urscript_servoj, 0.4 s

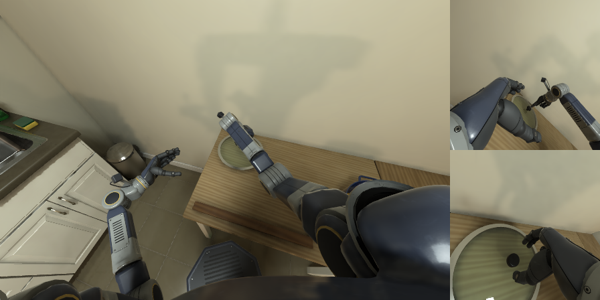R joints 4 47 -27 47 -18 -85 83, 636 -244 103, 0 0 -100, 41 -91 1, 63, tips 15 8 124, 24 86 125, 7 85 125, -10 40 66, -21 39 59. L joints 10 2 8 90 86 -69 0, 478 93 235, 3 -100 -7, -100 -3 0, 96, tips 16 12 122, 21 -106 124, 4 -106 125, -12 -107 121, -28 -105 102. Torso joints 689. Base. Camera 107 -17 743, 60 -14 -79, -23 -97 0
servoj([0.0692, 0.8135, -0.4755, 0.8224, -0.3067, -1.4805, 1.4464]) # right
rq_move(88) # right
set_thumb([0.015, 0.008, 0.124]) # right
set_index([0.024, 0.086, 0.125]) # right
set_middle([0.007, 0.085, 0.125]) # right
set_ring([-0.010, 0.040, 0.066]) # right
set_little([-0.021, 0.039, 0.059]) # right
servoj([0.1699, 0.0308, 0.1383, 1.5625, 1.5004, -1.2044, -0.0003]) # left
rq_move(0) # left
set_thumb([0.016, 0.012, 0.122]) # left
set_index([0.021, -0.106, 0.124]) # left
set_middle([0.004, -0.106, 0.125]) # left
set_ring([-0.012, -0.107, 0.121]) # left
set_little([-0.028, -0.105, 0.102]) # left
set_torso([0.689])
set_base([0.000, 0.000, 0.0000])

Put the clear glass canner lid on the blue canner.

servoj([0.0560, 0.8104, -0.4745, 0.7566, -0.3118, -1.4232, 1.4782]) # right
rq_move(104) # right
set_thumb([0.015, 0.009, 0.124]) # right
set_index([0.024, 0.084, 0.125]) # right
set_middle([0.007, 0.083, 0.125]) # right
set_thumb([0.015, 0.011, 0.123]) # left
set_base([0.000, 0.000, 0.0003])
